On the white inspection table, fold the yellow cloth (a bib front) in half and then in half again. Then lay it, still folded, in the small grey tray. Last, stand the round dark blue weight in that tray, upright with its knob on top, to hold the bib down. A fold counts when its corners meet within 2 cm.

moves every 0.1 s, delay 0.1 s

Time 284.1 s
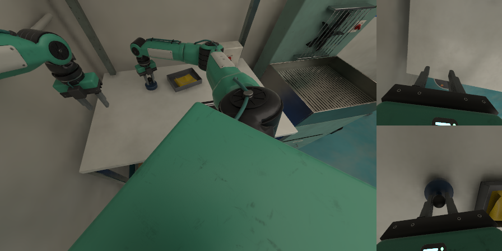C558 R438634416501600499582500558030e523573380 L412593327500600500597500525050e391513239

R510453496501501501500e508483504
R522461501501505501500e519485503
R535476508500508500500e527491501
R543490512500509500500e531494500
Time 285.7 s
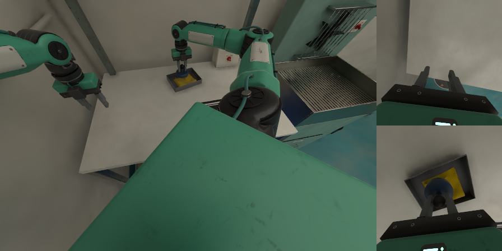C558 R489623431500600500596500526030e564560376 L411593327500600500597500525050e390513238

hold
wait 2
R501495499
R501495498
hold
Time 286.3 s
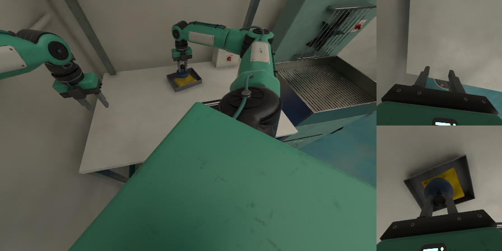C558 R490623431500600500596500527030e564560376 L411593327500600500597500525050e391513238

hold
hold
R500504498
R499513498
R499515498
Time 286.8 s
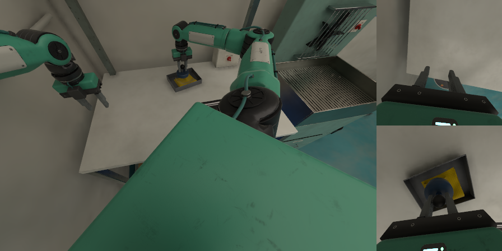C558 R490624431500600500596500527030e564561376 L411593327500600500597500525050e391513238

R500510499
R501503498
hold
hold
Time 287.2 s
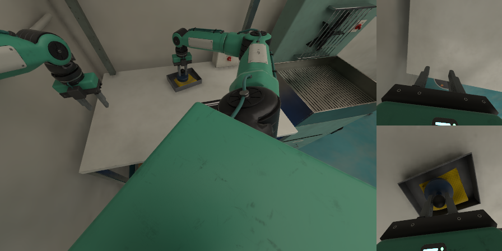C558 R489630431500600500596500527030e564562376 L411593327500600500597500525050e391513238

hold
hold
R499497499
R498499500
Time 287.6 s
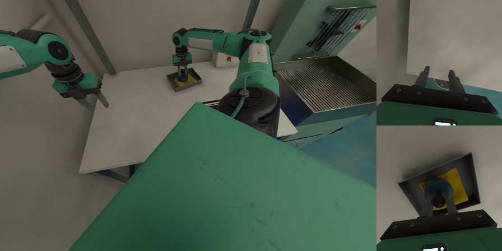C558 R489630431500600500596500527030e564562376 L411593327500600500597500525050e391513238

R497500499
R496500499
R497500499
R500500499
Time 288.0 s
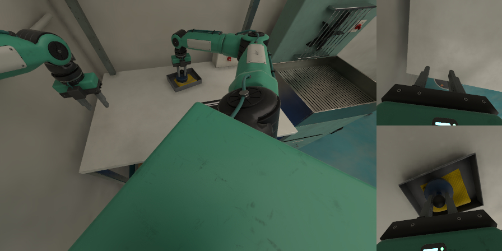C558 R488632431500600500596500527030e562563376 L411593327500600500597500525050e391513238

R501500498
R501500498
R500501498
R501502498
